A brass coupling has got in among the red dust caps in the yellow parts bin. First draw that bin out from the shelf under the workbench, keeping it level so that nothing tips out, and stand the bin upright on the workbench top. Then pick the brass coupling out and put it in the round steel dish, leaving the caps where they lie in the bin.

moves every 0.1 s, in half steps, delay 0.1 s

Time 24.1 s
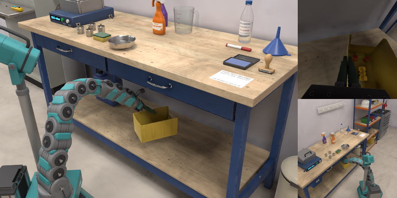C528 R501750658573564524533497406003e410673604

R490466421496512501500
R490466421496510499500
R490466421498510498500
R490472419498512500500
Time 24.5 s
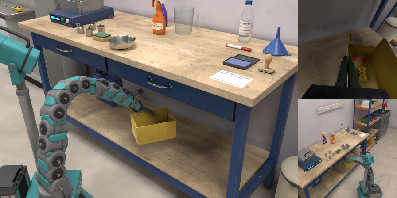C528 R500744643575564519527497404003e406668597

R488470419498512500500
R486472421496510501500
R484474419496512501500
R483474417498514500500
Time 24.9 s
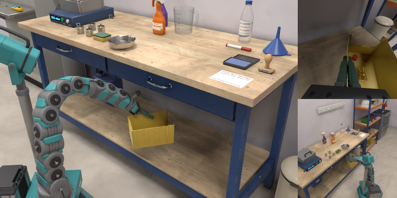C528 R497738623576564512518497402003e399661584

R483474417498514500500
R481470418496514501500
R480468420496514501500
R480464424498514500500
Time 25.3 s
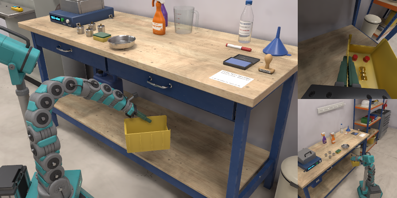C528 R493733605577564504508497400003e393657574

R483456428498516500500
R483448432498518500500
R486442437498518498500
R484436440498516498500
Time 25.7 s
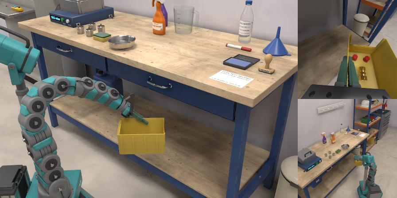C528 R490725592576564496497497400003e390653566

R485434445498516500500
R485432447498516500500
R486430453498516498500
R484428456498516498500
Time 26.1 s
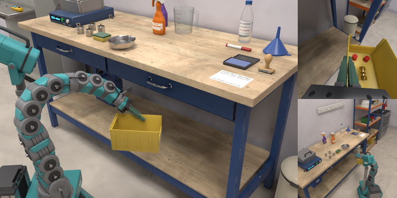C528 R487711579575565486485497401003e386648557

R485430458498516498500
R485434464498514498500
R488444469498510498500
R491456477498508498500
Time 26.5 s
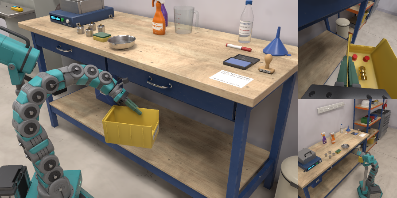C528 R483695570573564477472496404003e382643552

R492464481498506500500
R495480491498504500500
R499492496
R500498498
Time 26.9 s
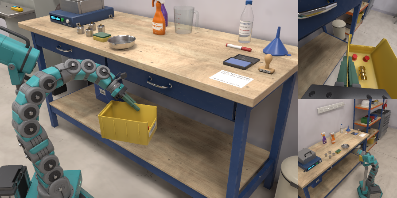C528 R482690567572564474468497405003e381642551

hold
hold
hold
R498494498
R498488498e503488494
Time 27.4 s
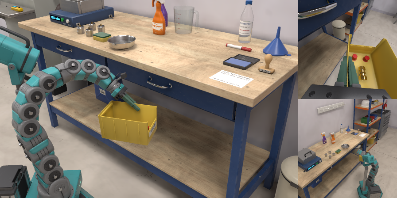C528 R482690567572564474468497405003e381642551

R500478498e503476496
R500468498498500502500e502468500
R498458500e502462502
R498448500e500456500
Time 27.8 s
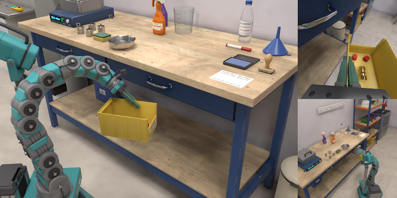C528 R482684566572564474468497405003e382637550

R500444498e498454500
R500448498e498456502
R498454498e498458502
R498456498e498458500
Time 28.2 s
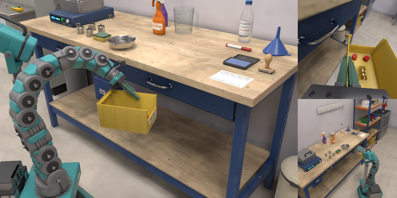C528 R482672567572564474469497405003e382625550

R500456498e500458500
R500456498e500458502
R498454498e498458502
R498458498e498458502
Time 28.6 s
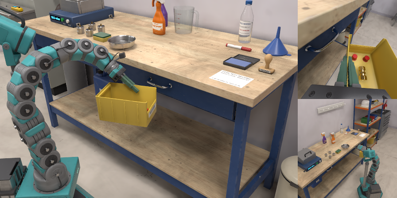C528 R482663567572564474469497405003e382616550

R500454498e498456502
R500454498e500456502
R498456498e500458500
R498456498e498458500
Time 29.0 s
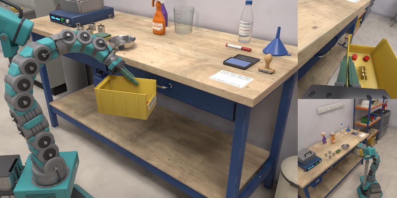C528 R482653567572564474469497405003e382606550

R500454498e498456502
R500452498e500456502
R498454498e500458502
R498456498e498460502
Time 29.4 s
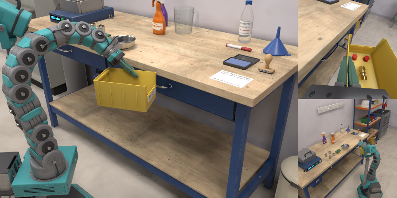C528 R482645567572564474469497405003e382599550

R500460498e498460502
R500470498e498462502
R498480498e500474502
Re500490502
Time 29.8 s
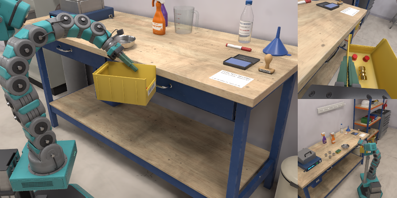C528 R482638566572564474468497405003e382589550

hold
hold
hold
R496478499498502502500
R492456501498504502500
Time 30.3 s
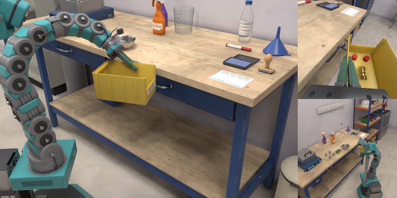C528 R482637567572564474468496405003e382589550

R489434505498506500500
R487416510498506498500
R490412515498504496500
R493414521498502496500
